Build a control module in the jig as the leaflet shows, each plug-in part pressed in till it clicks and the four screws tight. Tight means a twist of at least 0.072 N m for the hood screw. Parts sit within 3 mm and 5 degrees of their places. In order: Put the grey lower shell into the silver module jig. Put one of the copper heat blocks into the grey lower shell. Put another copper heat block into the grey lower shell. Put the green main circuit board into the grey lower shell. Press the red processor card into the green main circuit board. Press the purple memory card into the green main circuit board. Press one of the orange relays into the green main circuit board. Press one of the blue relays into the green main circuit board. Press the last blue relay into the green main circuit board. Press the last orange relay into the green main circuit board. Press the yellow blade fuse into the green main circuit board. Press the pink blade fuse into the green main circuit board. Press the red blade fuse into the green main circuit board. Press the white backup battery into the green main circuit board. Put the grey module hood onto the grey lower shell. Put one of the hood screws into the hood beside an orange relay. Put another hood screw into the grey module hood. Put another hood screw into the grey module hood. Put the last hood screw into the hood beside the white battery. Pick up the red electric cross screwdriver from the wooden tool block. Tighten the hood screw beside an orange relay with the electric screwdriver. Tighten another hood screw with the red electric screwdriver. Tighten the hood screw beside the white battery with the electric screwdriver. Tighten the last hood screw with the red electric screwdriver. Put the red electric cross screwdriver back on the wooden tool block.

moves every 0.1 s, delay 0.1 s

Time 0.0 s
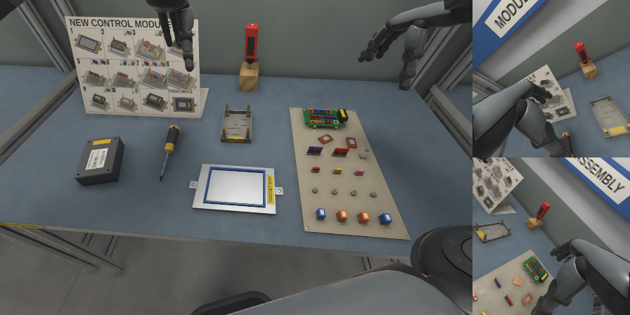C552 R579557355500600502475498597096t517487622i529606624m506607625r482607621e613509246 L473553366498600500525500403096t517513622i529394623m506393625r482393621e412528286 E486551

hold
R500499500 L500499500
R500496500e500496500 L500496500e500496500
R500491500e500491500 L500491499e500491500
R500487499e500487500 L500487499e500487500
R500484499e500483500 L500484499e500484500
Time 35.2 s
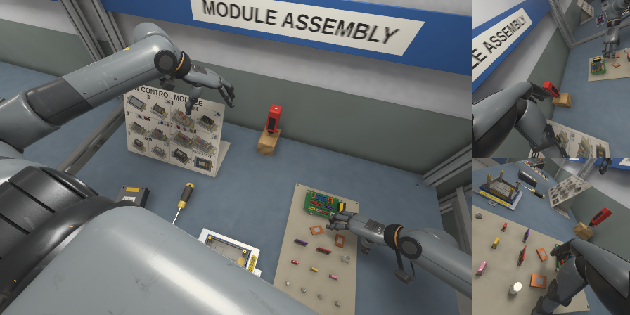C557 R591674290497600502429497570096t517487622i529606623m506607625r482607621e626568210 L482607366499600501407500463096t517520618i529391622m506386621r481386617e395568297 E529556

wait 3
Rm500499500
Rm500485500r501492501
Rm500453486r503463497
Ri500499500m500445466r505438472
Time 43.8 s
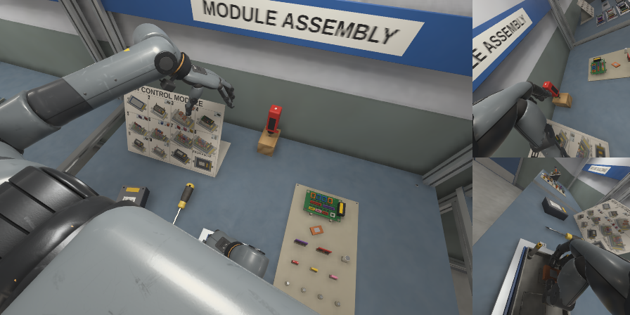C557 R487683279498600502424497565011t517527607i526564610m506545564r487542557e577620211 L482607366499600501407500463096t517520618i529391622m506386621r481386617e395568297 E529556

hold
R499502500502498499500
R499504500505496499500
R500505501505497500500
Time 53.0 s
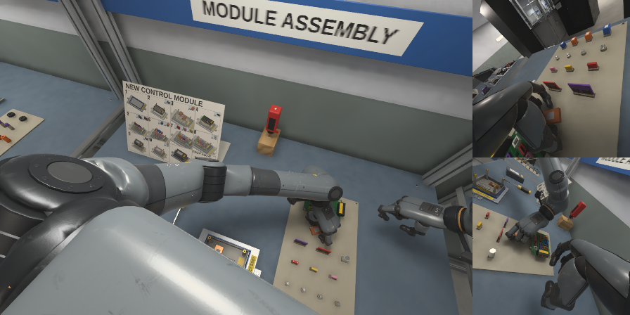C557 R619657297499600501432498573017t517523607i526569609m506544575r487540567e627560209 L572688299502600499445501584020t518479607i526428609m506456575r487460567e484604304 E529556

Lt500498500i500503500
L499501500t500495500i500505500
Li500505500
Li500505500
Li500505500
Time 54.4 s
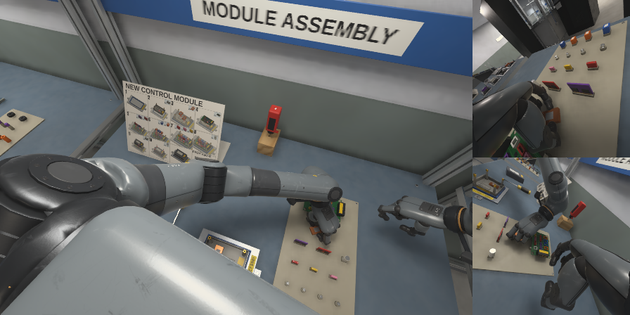C557 R619657297499600501432498573017t517523607i526569609m506544575r487540567e627560209 L572689299502600499445501584011t517474607i526436609m506456570r487460563e484604304 E529556

hold
Lm500500497r500499497
Rt500498504i500504506m500500505
Rt500489512i501515514m500505522
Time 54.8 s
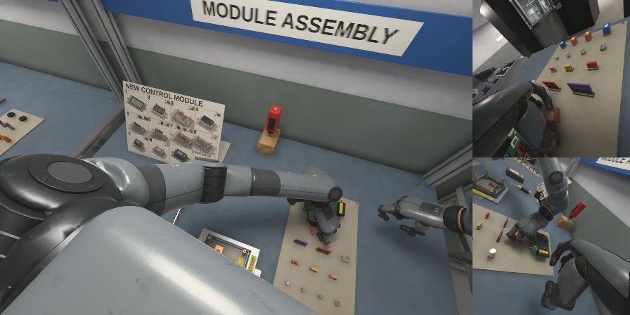C557 R620657297499600501432498573017t517523607i526569609m506544575r487540567e627560209 L572688299502600499445501584011t517474608i525436609m506456567r487460559e484604304 E529556

Rt500475516i502528515m500527543 Lm500499498r500499498
Rt500471511i503531507m500552543
Rt500475503m500553527
Ri501508499m500539508
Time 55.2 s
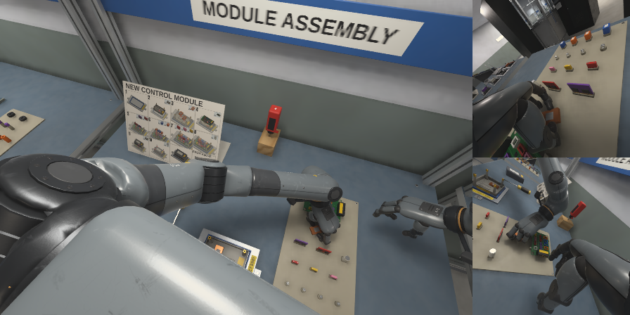C557 R620657297499600501432498573064t517501624i528597625m506567617r487540567e627560209 L572688299502600499445501584011t517474608i525436609m506456564r487458557e484604304 E529556

Rt500493498i500503499m500519500
Ri500501500
hold
hold
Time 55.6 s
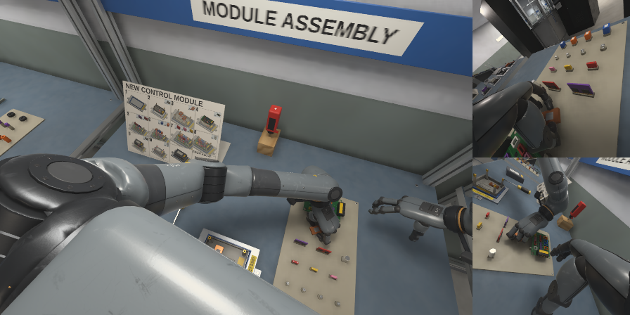C557 R620657297499600501432498573096t517488622i529606623m506605625r487540567e627560209 L572688299502600499445501584011t517474608i525436609m506455564r487458556e484604304 E529556

hold
R493501506500496500500t500508502i500498501m500498500 L500489500
R486502513500491500500t500514502i499493502m500493500 L500476500
R479503519500487500500t500518501i499489501m500488500 L499465501
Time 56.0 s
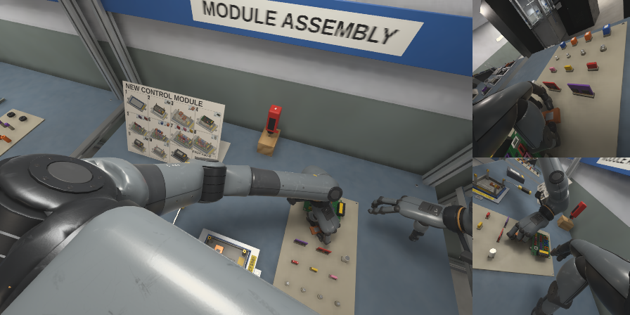C557 R618657298499600501430498572096t517488622i529606623m506607625r487540567e627561210 L572687299501600499445501584011t517473608i525436610m506455564r487458556e483604305 E529556

R474504521500485500500t500513500i499488500m500488500 L495461500500499500500
R472505523500484499500t500511500i499490500m500488500 L481467495500493500500
R472505522500484499500t500512500i499489500m500488500e494512531 L467477488500487500500
R471506522500484500500i499487500m500488500e492511533 L456486483499484500500
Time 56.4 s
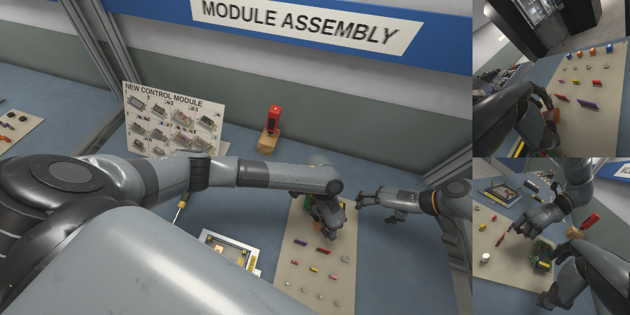C557 R610659305498600501418498557072t517505623i528593625m506594625r487540567e625567220 L571673299502600500444501583011t517473608i525436610m506455564r487458556e472604309 E529556

R474508520500485500500t500507500i499489500m500488500 L450493481499482500500
R481513515500489500500t500504500i499489500m500489500 L448496481500481500500
R489517509500494500500i500495500m500495500 L450496481500481500500
R496521503500497500500t500502500i500495500m500496500 L451496481499481500500
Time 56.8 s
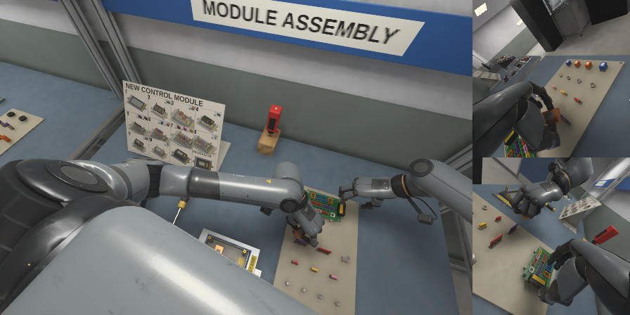C557 R598663315499600501407498536045t517516623i526578625m506578625r487540567e621572233 L549667291502600501422501563011t517473608i525436610m506455564r487458556e444608305 E529556

R500521500t500503500 L453496481499481501500
R500517499t500501500 L453496482500481501500
R500512500t500506499i500496499m500496499r500501498 L452496482500481500500
R500507500t500501500i500499500m500499500r500501500 L450496482500481500500
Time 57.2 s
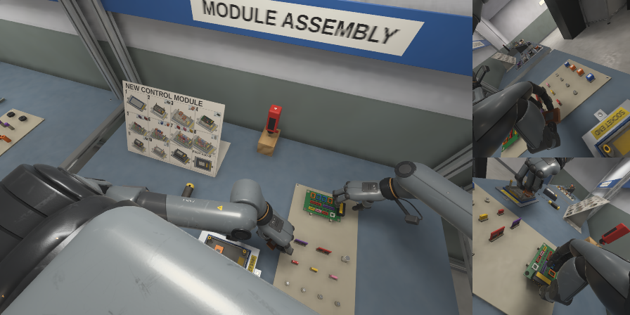C557 R597671316498600500406498533039t517519624i526574625m506574625r487540567e617578237 L530665284502600500409502541011t517473608i525436610m506455564r487458556e418606289 E529556

Ri500501500r500500501 L451495481500481501500
L452497482501482501500
Ri500501500m500501500 L454502484501483501500e467463444
L466511488500487501500e481474456
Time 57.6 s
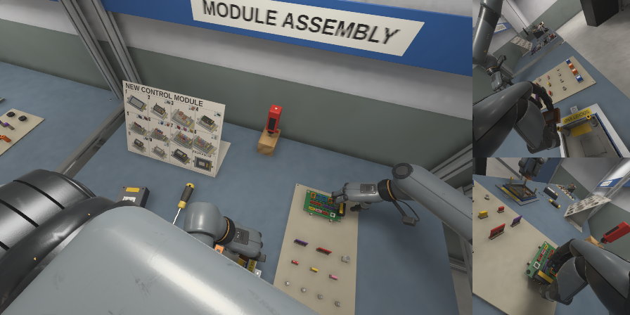C557 R597674316498600500406498533036t517520623i526573625m506573624r487540567e617579237 L510663276502600500401502513011t517473608i525436610m506455564r487458556e397593267 E529556

L480518493500493501500e493489472
L490523497501497500500e501501485
L496525500501499500500e505507493
L499526500
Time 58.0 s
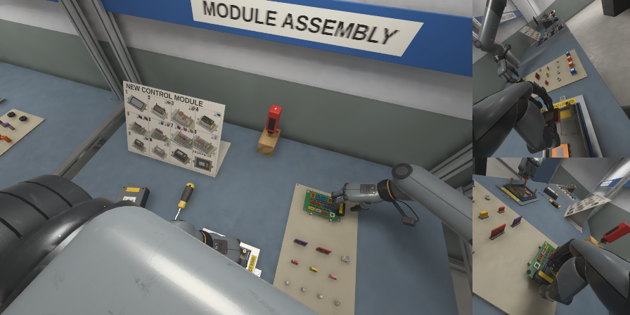C557 R597674317499600501406498533037t517520623i526574625m506573624r487540567e617579237 L496669271502600501400502497011t517473608i525436610m506455564r487458556e392587254 E529556

L501524500
L501520499
L500516499t502496498i499507496r500499500
L500509499
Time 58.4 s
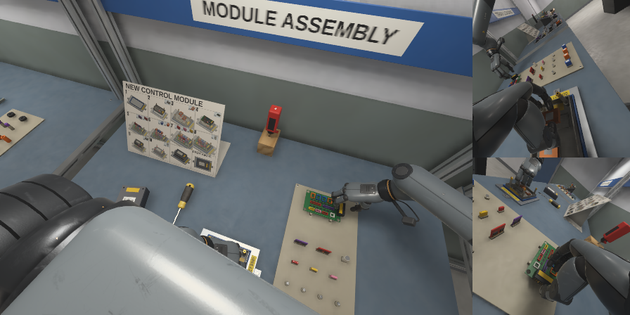C557 R597674316499600500406499533037t517520623i526574625m506573624r487540567e617579237 L496680271501600501400501496011t517473608i525436610m506455564r487458556e395591253 E529556

L500503500
hold
hold
L499501500501502499500
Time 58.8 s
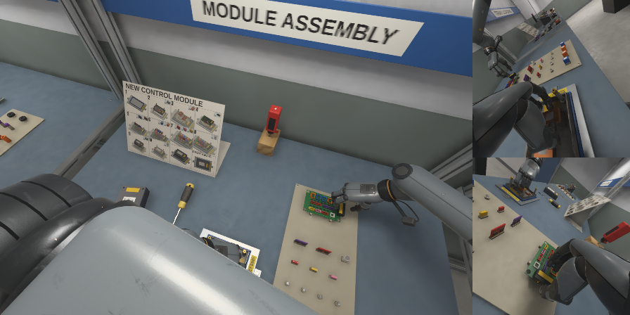C557 R597674316499600500406498533037t517520623i526574625m506573624r487540567e617579237 L496682271501600501400501496011t518473608i525436609m506455564r486457556e396592252 E529556

L499503499502504497500
L499505499501504497500
L500505499501503498500
L500503499
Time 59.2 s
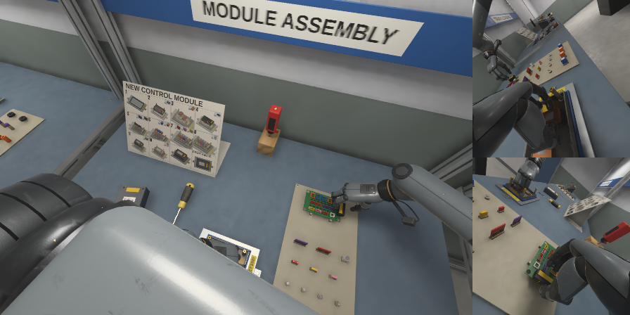C557 R597674316499600500406498533037t517520623i526574625m506573624r487540567e617579237 L496684271504600503400504501011t518473608i525436609m506455564r486457556e396592255 E529556

hold
hold
hold
L500502501
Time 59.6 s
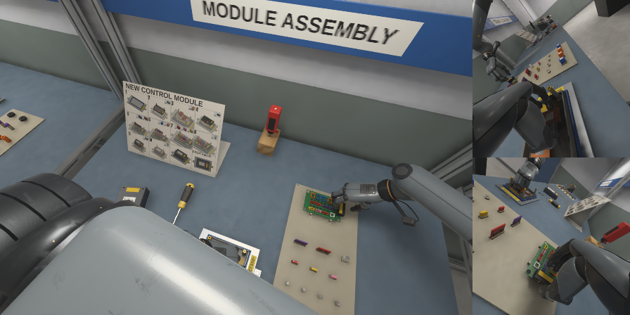C557 R597674316499600500406498533037t517520623i526574625m506573624r487540567e617579237 L496685270505600504400505502011t518473608i525436609m506455564r486457556e396592255 E529556

L500503501500501500500
L501502500
hold
L500500500
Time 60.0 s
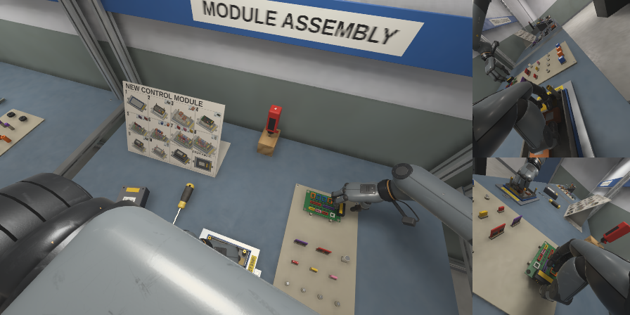C557 R597674316499600500406498533037t517520623i526574625m506573624r487540567e617579237 L496686270505600504400505503011t518473608i525436609m506455564r486457556e396593256 E529556

hold
Lt500497499i500505498
Lt500499499i500502499
Lt500501500i500499500
Lt500502500i500499500
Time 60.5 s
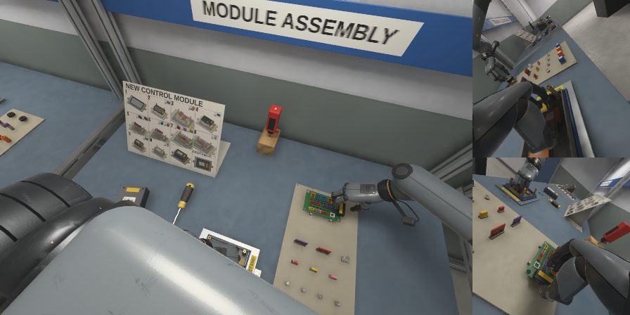C557 R597674316499600500406498533037t517520623i526574625m506573624r487540567e617579237 L496686271505600504400505503012t518473608i526435610m506455564r486457556e396593256 E529556

Lt500503500i500498500
Lt500503500i500498499
Li500497500
Lt500501500i500497500m500501505r500502504
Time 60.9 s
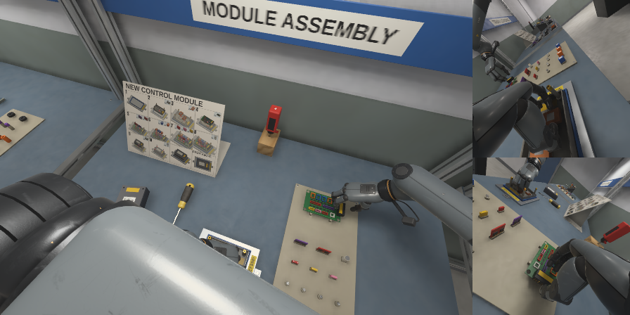C557 R597674316499600500406498533037t517520623i526574625m506573624r487540567e617579237 L496686271505600504400505503016t518477608i526433609m506455564r486457556e396593256 E529556

Li500498500m500500506r500503506
Lt500499500m500500506r500502508
Lm500500506
Lm500500505r500500504
